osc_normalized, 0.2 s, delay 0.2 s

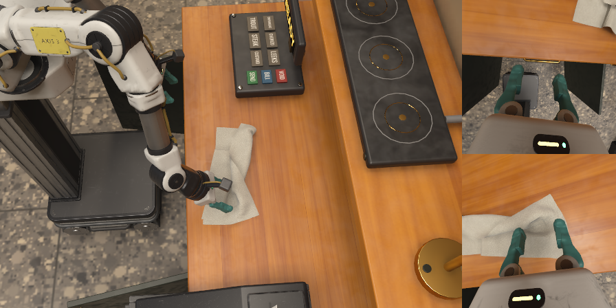R 502 -421 961, 64 0 -77, 0 -100 0, 46. L 371 -111 984, 41 -7 -91, -18 -98 0, 48. Camera 492 -832 2013, 3 45 -89, 100 -7 0

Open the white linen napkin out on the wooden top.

[0.004, -0.005, -0.005, 0.000, 0.000, 0.000, -0.37, 0.005, -0.005, -0.003, 0.000, 0.000, 0.000, -0.33]
